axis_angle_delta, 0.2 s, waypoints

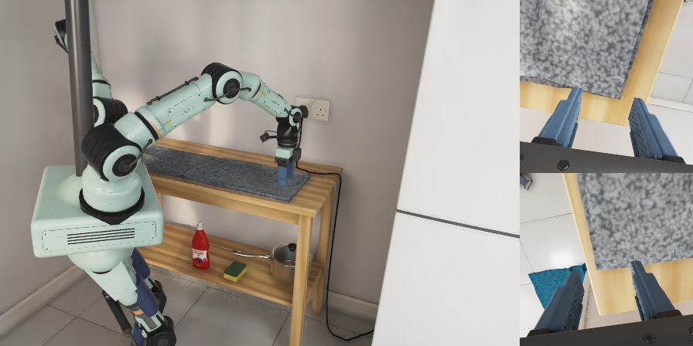R 517 10 840, 2 3 -100, 70 71 3, 54. L -21 602 841, 2 3 -100, -70 -71 -4, 54. Camera -43 -1098 1372, 36 85 -38, 93 -38 3

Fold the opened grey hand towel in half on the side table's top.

right position: 0.3 0.1 -2.0
left position: -0.1 0.0 -2.0
